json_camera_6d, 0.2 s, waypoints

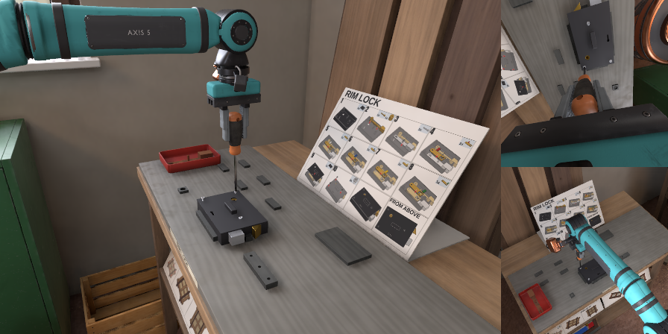R -36 -77 837, 0 91 41, -91 17 -39, 33. Camera 478, 0 -91 -41
{"arm": {"position": [-0.036, -0.077, 0.837], "rotation": [0.424, 0.368, -0.828, -0.906, 0.174, -0.387], "gripper": 0.033}}

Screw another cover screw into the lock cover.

{"arm": {"position": [-0.038, -0.075, 0.839], "rotation": [-0.271, 0.391, -0.879, -0.963, -0.114, 0.246], "gripper": 0.023}}
